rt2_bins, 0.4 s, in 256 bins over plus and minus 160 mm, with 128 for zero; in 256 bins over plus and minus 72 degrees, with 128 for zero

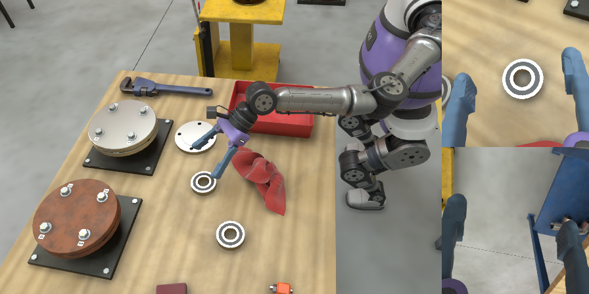R 445 6 201, 0 0 -100, 0 100 0, 100. L 641 750 103, 59 49 -65, 64 -77 0, 96. Camera 455 1271 809, 17 -62 -77, -98 -20 -6

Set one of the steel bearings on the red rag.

0 128 128 128 128 128 128 0 133 132 108 128 128 128 11
